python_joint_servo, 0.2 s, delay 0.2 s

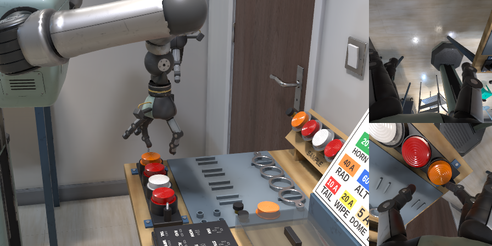R joints 105 18 -109 125 -70 4 55, 374 -47 92, 0 0 -100, -78 63 0, 60, tips 0 -40 145, 23 103 129, 0 38 147, -23 99 133. L joints 137 55 -133 121 -75 20 -121, 446 318 194, 0 0 -100, 0 -100 0, 126, tips 0 76 145, 23 -100 131, 0 -74 147, -23 -100 131. Torso joints 756. Base. Camera 305 -1280 646, 10 92 -37, 99 -11 1
right.servo_j([1.839, 0.312, -1.896, 2.189, -1.230, 0.069, 0.956])
right.gripper.move(0.060)
right.move_thumb(0.000, -0.040, 0.145)
right.move_index(0.023, 0.103, 0.129)
right.move_middle(0.000, 0.038, 0.147)
right.move_ring(-0.023, 0.099, 0.133)
left.servo_j([2.384, 0.965, -2.316, 2.116, -1.316, 0.346, -2.113])
left.gripper.move(0.126)
left.move_thumb(0.000, 0.076, 0.145)
left.move_index(0.023, -0.100, 0.131)
left.move_middle(0.000, -0.074, 0.147)
left.move_ring(-0.023, -0.100, 0.131)
torso.move(0.756)
base.move(0.000, 0.000, 0.000)

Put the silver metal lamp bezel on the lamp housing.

right.servo_j([1.844, 0.319, -1.911, 2.156, -1.222, 0.079, 0.893])
right.move_thumb(0.000, -0.039, 0.145)
right.move_index(0.023, 0.102, 0.130)
right.move_ring(-0.023, 0.102, 0.130)
left.servo_j([2.382, 0.965, -2.316, 2.116, -1.314, 0.344, -2.113])
left.move_index(0.023, -0.103, 0.128)
left.move_ring(-0.023, -0.103, 0.128)
torso.move(0.757)
